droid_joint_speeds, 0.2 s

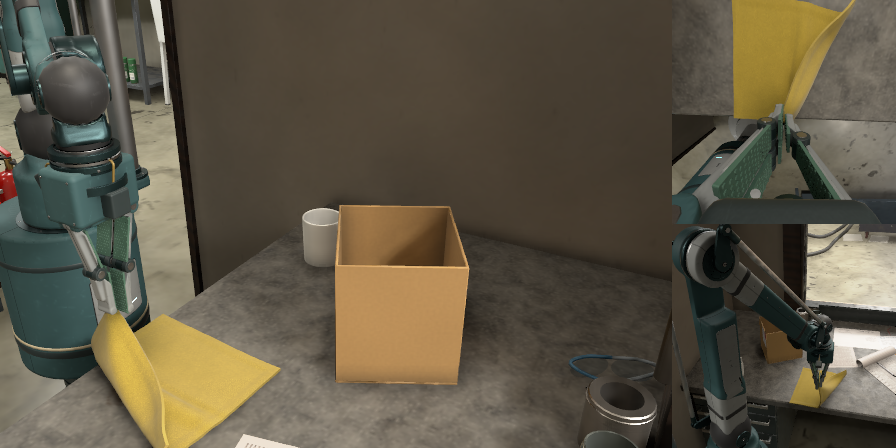R joints 31 2 139 -1 90 -33, 439 -251 124, 0 -1 -100, 2 -100 1, 2. Torso joints 96. Camera 1116 -763 622, -45 78 -44, 87 50 0

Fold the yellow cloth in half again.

[-0.18, -0.12, 0.01, 0.00, -0.01, -0.49, 0.99, 0.000]
